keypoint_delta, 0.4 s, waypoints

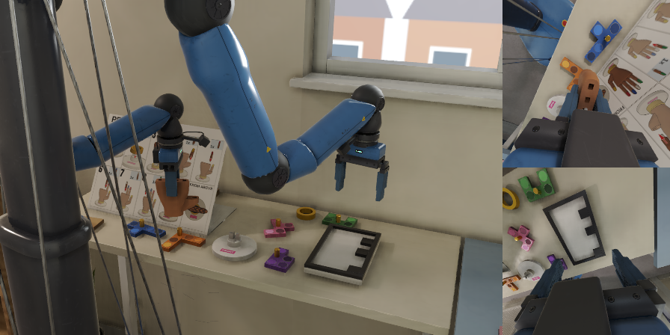R 267 540 1196, 0 100 0, 83 0 -55, 94. L -208 594 1319, 0 100 0, 2 0 100, 31. Base. Camera 741, 0 37 93, 100 0 0

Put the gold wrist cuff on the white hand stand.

R497498500501501499501501499 L497499500501500469502500530 B516483506
